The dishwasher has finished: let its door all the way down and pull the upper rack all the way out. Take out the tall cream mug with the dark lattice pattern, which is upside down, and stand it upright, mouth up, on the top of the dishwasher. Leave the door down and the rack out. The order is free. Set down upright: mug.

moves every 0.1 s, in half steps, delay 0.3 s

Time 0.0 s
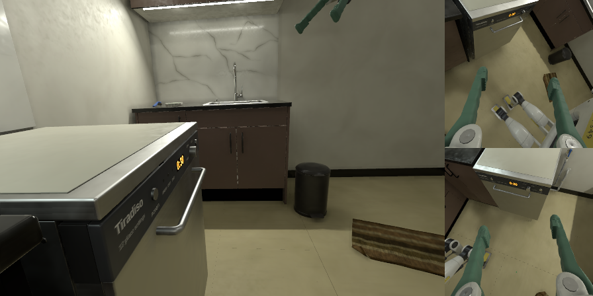C515 R572454429436573476461497592124e690423430 L554450266481573565573466560124e554419149

hold
R495506496497502499500
R487516491494506499492
R474532486488514496500
R459548481482520495492
R450560475477524494500
R447566473475526495493
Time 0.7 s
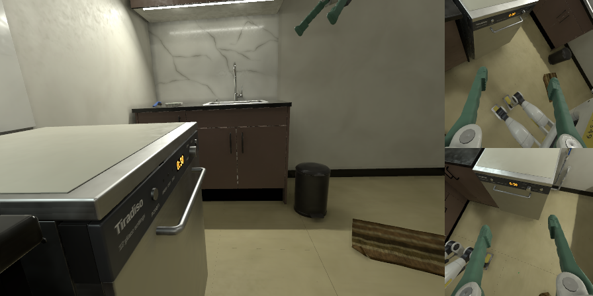C515 R570456428436573476465500594116e689424431 L554450266481573565573466560124e554419148

R446566471475528495500
R446566471474528493493
R446568468474528493500e459522522
R444568469476528492493
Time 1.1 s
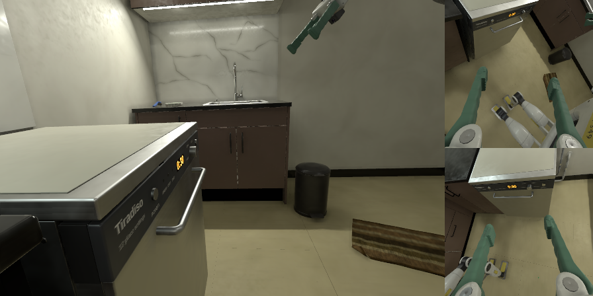C515 R560469423435572475482518597102e684429435 L554450266481573565573466560124e554419149

R446568471477528494500
R446568471475528495493
R446566471475528495500
R446568471474530493493
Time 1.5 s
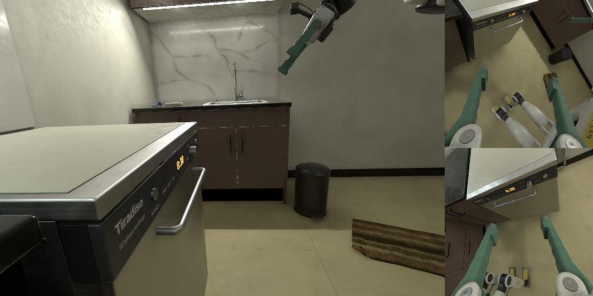C515 R548484416434571475503536593088e674433440 L554450266481573565573466560124e554419149

R446568471474530493500
R444568472474528493493
R446568471475528495500
R444568472475528495493
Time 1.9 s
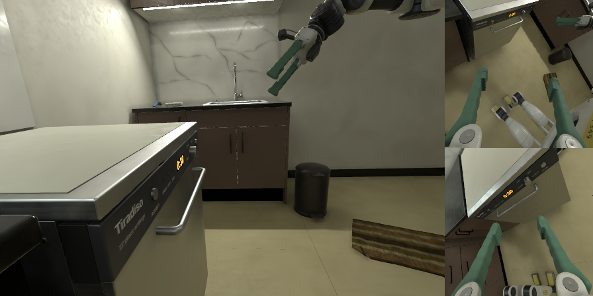C515 R536499409433570475524553581075e663435444 L554450266481573565573466560124e554419149

R447568473476528492500
R446568471476528492493
R444568472475528495500
R446570471475528495493
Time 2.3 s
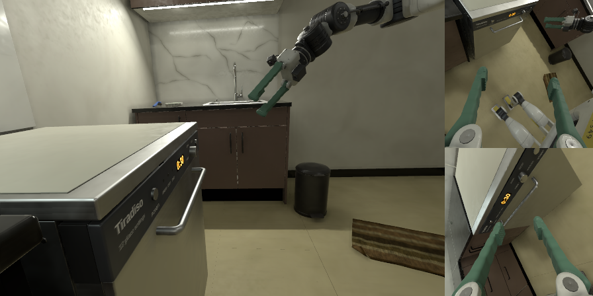C515 R524513403431569475542565563061e648439447 L554450266481573565573466560124e554419149

R446568471474530493500
R446568471474530493493e421534489
R444566472475528495500
R444566472477528494493
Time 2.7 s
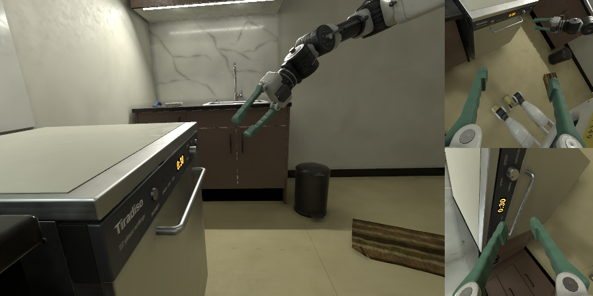C515 R512528397430568477557572540047e631445448 L554450266481573565573466560124e554419149

R446570471477526494500
R442568473480524494500
R444564476482518495500
R446556480489512498500
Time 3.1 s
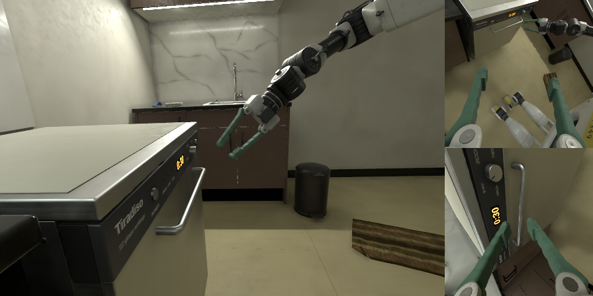C515 R501541391429568479566574516034e614453444 L554450266481573565573466560124e554419149

R451550484e446532468
R454544484500502500500
R459536488500502500500
R469530492
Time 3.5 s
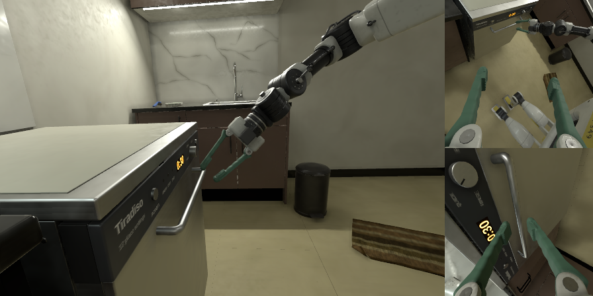C515 R488556386429567479569572497034e600463438 L554450266481573565573466560124e554419149

R481520496
hold
hold
R500498500500500500466
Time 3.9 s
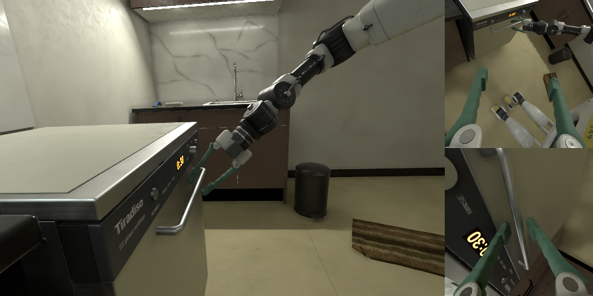C515 R480563383429567480569572496034e592469432 L554451266481573565573466560124e554419149

hold
hold
hold
hold
hold
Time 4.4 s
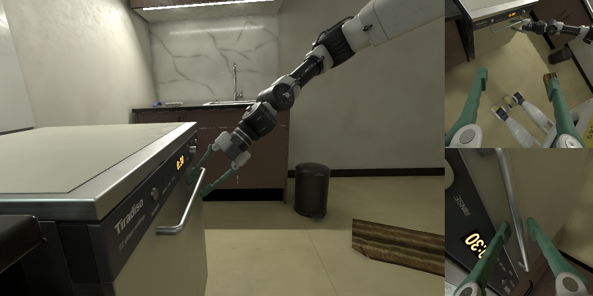C515 R480564383429567480569572496034e591469431 L554450266481573565573466559124e554419149

hold
hold
hold
hold
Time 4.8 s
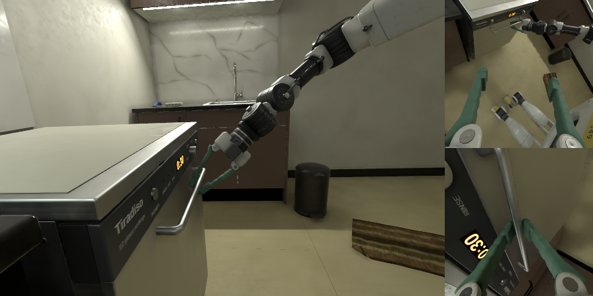C515 R480564383429568480569572496014e591469431 L554450266481573565573466559124e554419149

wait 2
R512500500499500503500
R525502498502500506500
R547506498501500509500
R569512496499498510500
R598520494500496512500
R615528495501496513500e563512524
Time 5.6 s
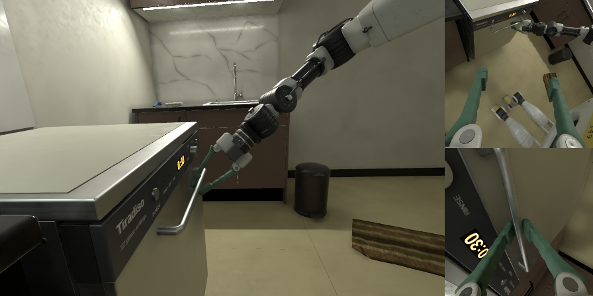C515 R480564383426565481567574496014e592470432 L553451266481573565573466559124e554419148

R605530494501498516500e552520514
R589530495500500519500e544528505
R589534495499500517500
R592540495501500516500
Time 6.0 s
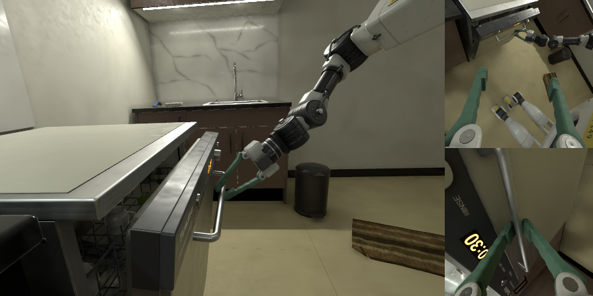C515 R499569382420557481558581497014e603473435 L554450266481573566573466559124e554419148

R588542496501500516500
R576540496501500513500
R556530498501500509500
R537520498502500506516
